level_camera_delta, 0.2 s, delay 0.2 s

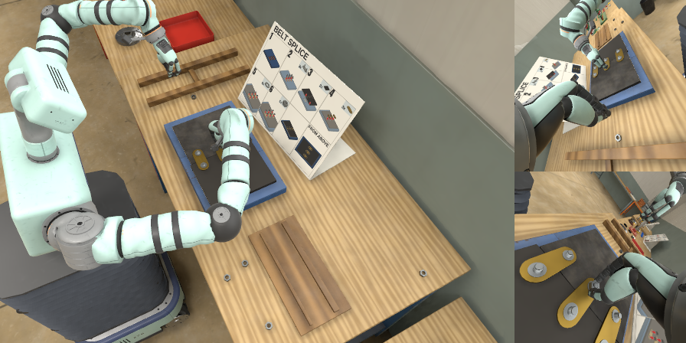R -120 978 759, 1 100 -1, -59 1 81, 5, tips 12 27 104, 13 51 105, 6 37 56. L -276 884 965, -1 100 0, -78 -1 63, 0, tips 11 -40 102, 18 -37 104, 3 -41 105. Base. Camera 1887, 0 83 55, 100 0 0

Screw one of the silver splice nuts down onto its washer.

R500500500501597500495t502511497i502489497m500500498 L500500500t504493497i499504498m501504498 B500500500
